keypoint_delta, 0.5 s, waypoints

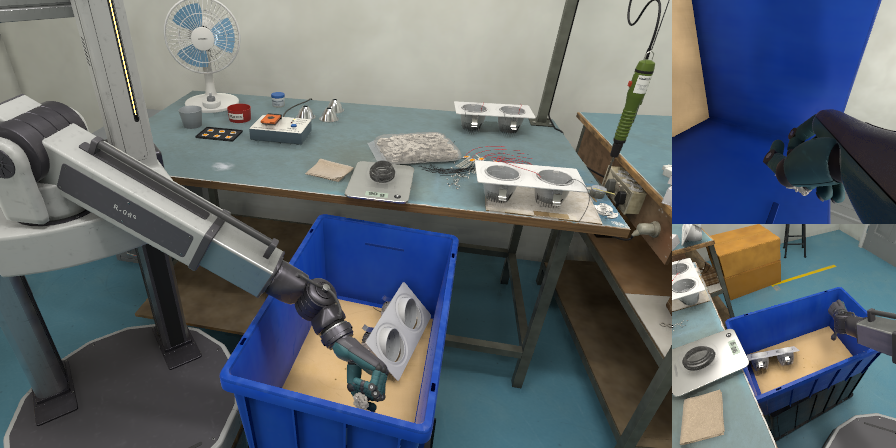R 60 764 545, -8 56 -82, 100 1 -10, 0, tips 36 62 104, 20 38 89, 6 29 72, -8 26 69, -19 28 64. Camera 1387, 0 54 84, 100 -1 0

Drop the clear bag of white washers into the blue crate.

R497503487496480489496481489t495522479i497492466m500505519r500500500l501500500
